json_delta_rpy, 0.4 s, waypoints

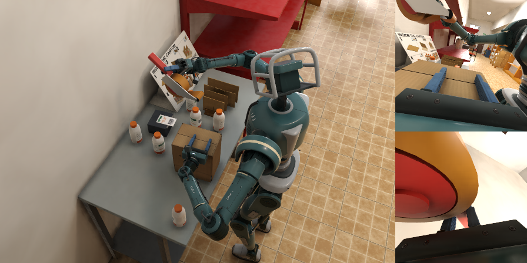R 581 -40 1326, 52 79 32, -59 7 80, 22. L 333 112 1105, 5 -100 -1, -100 -5 0, 66. Base. Camera -60 1055 2432, 25 -57 -78, -92 -39 -1

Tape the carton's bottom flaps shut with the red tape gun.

{"right": {"position": {"x": -20.5, "y": 29.6, "z": 12.1}, "rotation": {"roll": -2.0, "pitch": -16.0, "yaw": 3.0}, "grip": 0.00}, "left": {"position": {"x": 0.0, "y": 0.4, "z": -3.5}, "rotation": {"roll": 0.3, "pitch": -0.1, "yaw": 0.1}}, "base": {"forward": 0.0, "left": -0.2, "turn_left": 0.0}}
